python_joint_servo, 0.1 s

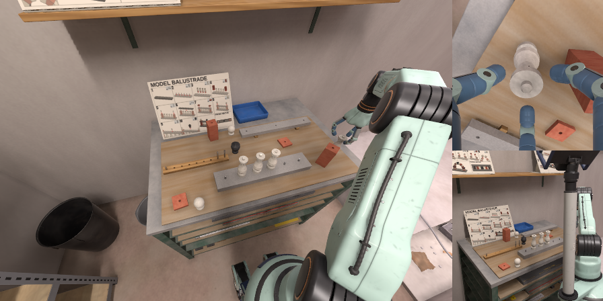R joints 47 44 61 6 70 -147, 421 -464 129, 0 0 -100, -14 99 0, 54, tips 0 -35 147, 30 17 146, -31 17 147. Torso joints 280. Base. Head -14 50. Camera 47 191 646, 62 -16 -77, -24 -97 0
arm.servo_j([0.829, 0.761, 1.072, 0.101, 1.224, -2.570])
arm.gripper.move(0.054)
arm.move_thumb(0.000, -0.035, 0.147)
arm.move_index(0.030, 0.017, 0.146)
arm.move_middle(-0.031, 0.017, 0.147)
torso.move(0.280)
base.move(0.000, 0.000, 0.000)
head.move(-0.244, 0.872)

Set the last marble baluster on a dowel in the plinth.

arm.servo_j([0.824, 0.781, 1.108, 0.102, 1.165, -2.571])
arm.move_index(0.030, 0.018, 0.147)
arm.move_middle(-0.031, 0.017, 0.146)
head.move(-0.244, 0.873)
